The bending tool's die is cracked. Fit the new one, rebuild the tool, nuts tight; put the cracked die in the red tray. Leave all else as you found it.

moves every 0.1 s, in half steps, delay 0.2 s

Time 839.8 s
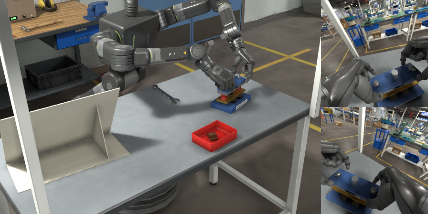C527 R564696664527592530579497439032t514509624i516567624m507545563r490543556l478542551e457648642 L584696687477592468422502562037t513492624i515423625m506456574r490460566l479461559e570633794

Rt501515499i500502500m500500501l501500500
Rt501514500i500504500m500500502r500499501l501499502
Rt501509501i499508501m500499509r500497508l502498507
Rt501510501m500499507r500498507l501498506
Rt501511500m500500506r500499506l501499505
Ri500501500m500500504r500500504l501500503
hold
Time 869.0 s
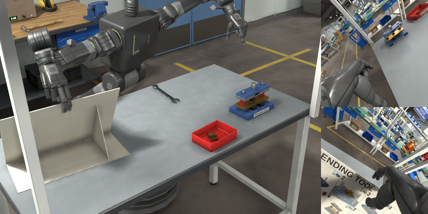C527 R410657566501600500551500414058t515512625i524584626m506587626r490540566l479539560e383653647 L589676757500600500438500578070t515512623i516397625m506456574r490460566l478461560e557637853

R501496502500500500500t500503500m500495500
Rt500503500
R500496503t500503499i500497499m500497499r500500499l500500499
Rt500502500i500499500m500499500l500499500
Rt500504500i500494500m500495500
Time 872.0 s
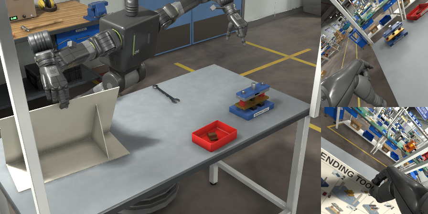C527 R410658566500600501551501414001t515535624i523551626m507551624r490541558l479541553e383653648 L589676757500600500438500578071t515512623i516396624m506456574r490460566l478461560e557637853

R530498553
R541496571
R547496579r500502499
R551494584e478524517
R551496584502502499500e482524513
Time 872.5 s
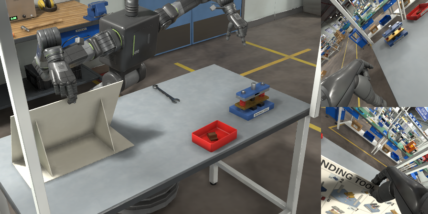C527 R417658577500600500551500414000t514536624i523551625m507552624r490542556l478542551e378657650 L589676757500600500438500578071t515512623i516396624m506456574r490460566l478461560e557637853

R551498584t505516495i498492497m499494497e487522510 Le503506500
R549498581
R543498573499500498500t506516495m499493496
R535500559
R522496536
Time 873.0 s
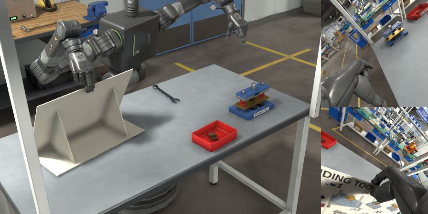C527 R429657597500600500550500414000t512536624i524550625m507553625r490543556l478542551e374662654 L589676757500600500438500578071t515512623i516396624m506456574r490460566l478461560e557638853

R511496514t507515495m499492496
L500498500
hold
hold
Rt508515495m499492495
hold
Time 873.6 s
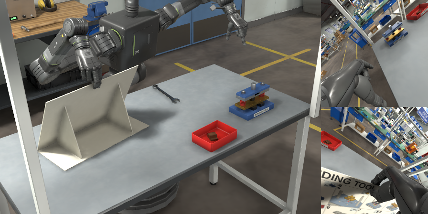C527 R433658604500600500551500414000t513536624i524550625m507553625r490543556l478542551e373662655 L589676757500600500438500578071t515512623i516396624m506456574r490460566l478461560e557638853

hold
R500498500
Rt509516494i498491496m498491495
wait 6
Rt510516495
hold
R501496502499502498500
hold
hold
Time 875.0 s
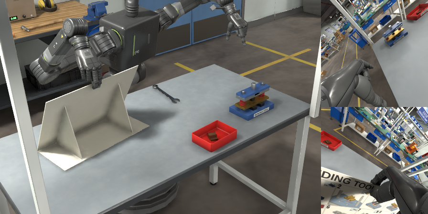C527 R433658603500600501551500414000t514536624i525549625m505553625r490543556l478542551e373662655 L589676757500600500438500578071t515512623i516396624m506456574r490460566l478461560e557638853

hold
hold
hold
hold
hold
hold
Ri496491496
hold
hold
hold
hold
hold
hold
hold
hold
Ri497491496m500490494
hold
hold
hold
hold
hold
hold
hold
hold
hold
hold
hold
hold
hold
hold
hold
Rm499489493
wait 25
Ri498492497
hold
hold
R500498500499504498500
R500498500499510498500t511524490i496487494m500485491
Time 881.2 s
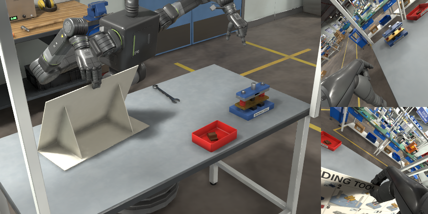C527 R433657603500600500550500413000t514536624i524549625m505553624r490543556l478542551e373662654 L589676757500600500438500578071t515512623i516396624m506456574r490460566l478461560e557638853

R502498499499516498500t511527489i495486493m500484490
R502498499499522498500t511527488i493486492m499484489
R503498498499524498500i493486493
R504498499499526498500t512527488i495488494m498483489
R504498499499526498500i497488495
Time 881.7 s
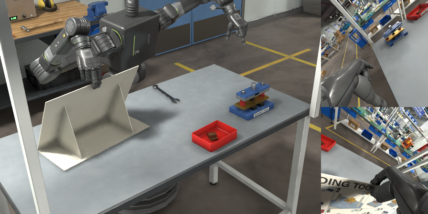C527 R433658603501600501539500408000t513536624i524547624m507553624r490543556l478542551e374662654 L589676757500600500438500578071t515512623i516396624m506456574r490460566l478461560e557638853

R502498499497524500500t513527488i499489495
R502498499499516498500t514527488i501490496
R503498500499510498500
Ri497488494
R500496500497504500500
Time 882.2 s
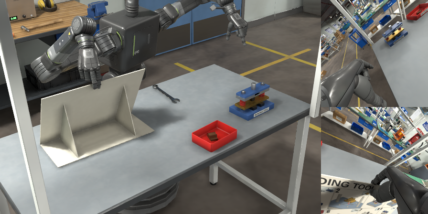C527 R434658602501600501523500403000t514536624i522549625m507553624r490543556l478542551e375660653 L589676757500600500438500578071t515512623i516396624m506456574r490460566l478461560e557638853

hold
Ri500489495m497483488
hold
hold
Ri497488494
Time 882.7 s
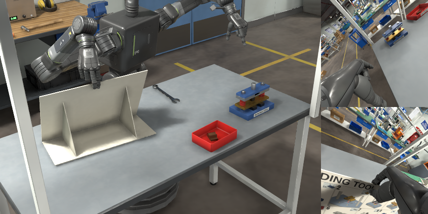C527 R434657602501600500521500402000t515536624i522549625m507553624r490543556l478542551e376660652 L589676757500600500438500578071t515512623i516396624m506456574r490460566l478461560e557638853

hold
hold
Rt510526489i493488494m497482488
hold
hold
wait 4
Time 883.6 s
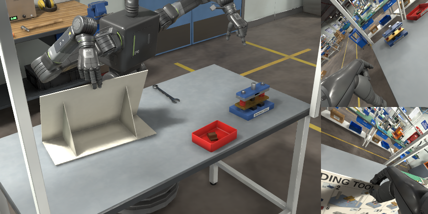C527 R434657602501600500521500402000t515536624i526547624m506553624r490543556l478542551e376660652 L589676757500600500438500578071t515512623i516396624m506456574r490460566l478461560e557638853

hold
Rt511527489i493487494
hold
hold
Rt512527488i496488494
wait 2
Ri499489495
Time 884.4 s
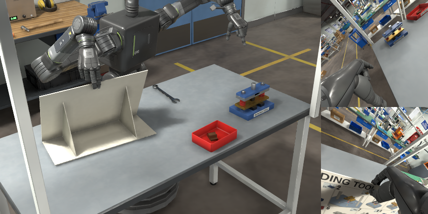C527 R434657602501600500521500402000t514536624i521549625m506552624r490543556l478542551e376660652 L589676757500600500438500578071t515512623i516396624m506456574r490460566l478461560e557638853

hold
hold
hold
hold
hold
hold
hold
hold
hold
hold
hold
hold
hold
Rt512526489i499490496m498481487
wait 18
Rt511525489m498482487
hold
hold
Re495492504
hold
hold
R500500503e494492505 Le499502498
Re493486508
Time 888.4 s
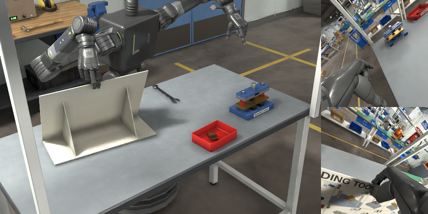C527 R434657602501600500521500402000t515536624i522550625m506552624r490543556l478542551e375659653 L589676757500600500438500578071t515512623i516396624m506456574r490460566l478461560e557637853

Re493486508
Re495488506
Re495488506
Re495488506
Rt509525490i499489495e493486508
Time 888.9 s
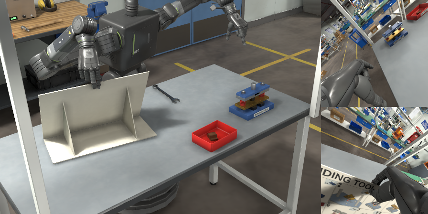C527 R434657602501600500521500402000t515536624i522550625m506552624r490543556l478542551e374657654 L589676757500600500438500578071t515512623i516396624m506456574r490460566l478461560e557637853

Re486476515 Le499500498
Re483472518
Re483462520
Ri497491496e483464520
Re486464521
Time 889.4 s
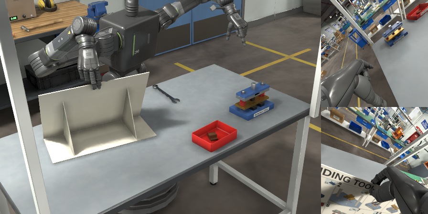C527 R434658602501600501521501402000t515536624i524549625m506552624r490543556l478542551e372654656 L589676757500600500438500578071t515512623i516396624m506456574r490460566l478461560e557637853

Re484458525
Re485452526
Re486446531
R501498502500500500500t507520493i497492497m499486491e488444531
Rt503508498i499497499m499494497e494460522
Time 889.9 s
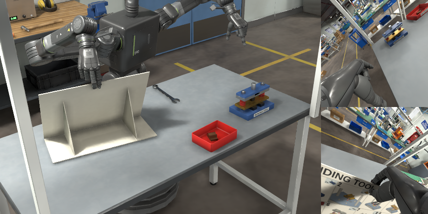C527 R434657602501600500521500402000t516536624i524549625m506552624r490543556l478542551e368644661 L589676757500600500438500578071t515512623i516396624m506456574r490460566l478461560e557637853

R500498500t500499500i501500500m501500500
R500498500497500500500i501501500m501501500
Rt501498500i500502500m500502500
Rt501498500i500503500m500502499
Rt500495499i500506499m500504499r500499501l500500501
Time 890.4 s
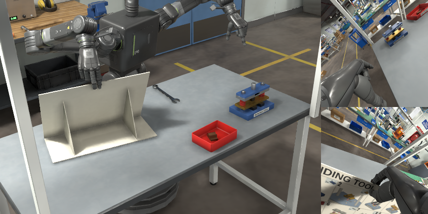C527 R434657602501600501521501402003t515535624i525551625m506554625r490543556l478542551e367637665 L589676757500600500438500578071t515512623i516396624m506456574r490460566l478461560e557637853

Rt500491500i500512500m500512500r500498504l501498503
Rt499487500i500516500m500519500r500499503l501497504
Rt500484501i499517501m500518501r500499506l501497504
Rt500483500i499519500m500516500l500500505
Rt500489500i499514500m500510500
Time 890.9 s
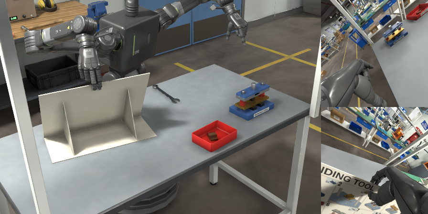C527 R434657602501600500521500402026t515525624i525564625m506568625r490542559l479540554e367637665 L589676757500600500438500578071t515512623i516396624m506456574r490460566l478461560e557637853

Ri500508500m500505500r500500502
Rt500499500r500500502l500500501
hold
hold
Rr500499501
hold
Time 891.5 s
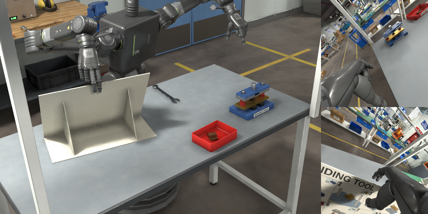C527 R434657602501600500521500402059t515509624i524584626m506584625r490540566l478539559e367637665 L589676757500600500438500578071t515512623i516396624m506456574r490460566l478461560e557637853

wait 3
R502492499
R503486498
R507472492
R509458488
R511446484
R510438483
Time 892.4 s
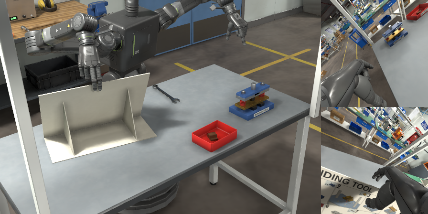C527 R435654601501600500521500402059t515509624i524584626m506584625r490540566l478539559e368637664 L589676757500600500438500578071t515512623i516396624m506456574r490460566l478461560e557637853

R502424493
R492410506e515428526
R478412524e502438536
R469426538
R466450541
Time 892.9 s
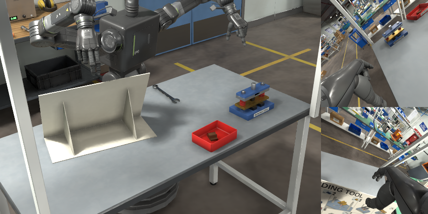C527 R435636599501600500521500402059t515509624i524584626m506584625r490540566l478539559e374626663 L589676757500600500438500578071t515512623i516396624m506456574r490460566l478461560e557637853

R468470534
R478486521
R492492509
hold
hold
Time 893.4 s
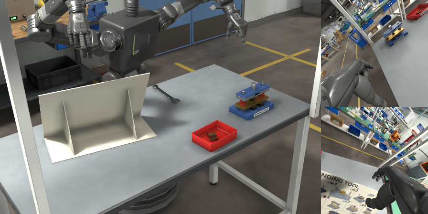C527 R428626607501600500521499402059t515509624i524584626m506584625r490540566l478539559e371622669 L589676758500600500438500578071t515512623i516396624m506456574r490460566l478461560e557637853

hold
hold
hold
hold
hold
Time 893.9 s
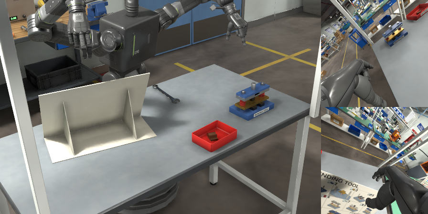C527 R428626607501600500521500402059t515509624i524584626m506584625r490540566l478539559e371622669 L589676757500600500438500578071t515512623i516396624m506456574r490460566l478461560e557637853

hold
hold
hold
hold
hold
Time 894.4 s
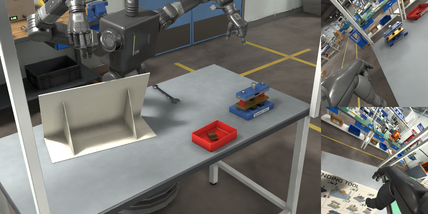C527 R428626607501600500521500402059t515509624i524584626m506584625r490540566l478539559e371622669 L589676757500600500438500578071t515512623i516396624m506456574r490460566l478461560e557637853

done
